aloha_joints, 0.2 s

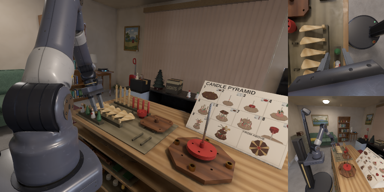R joints -46 40 93 -20 59 133, 384 240 980, 9 -33 -94, -97 -26 0, 42. Torso joints 589. Base. Camera -52 -377 1287, 77 57 -30, 61 -79 7
[-0.799, 0.701, 1.624, -0.348, 1.027, 2.319, 0.38, 0.589, 0.000, 0.000, 0.000]

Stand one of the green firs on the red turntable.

[-0.799, 0.752, 1.630, -0.362, 0.972, 2.344, 0.38, 0.589, 0.000, 0.000, 0.000]
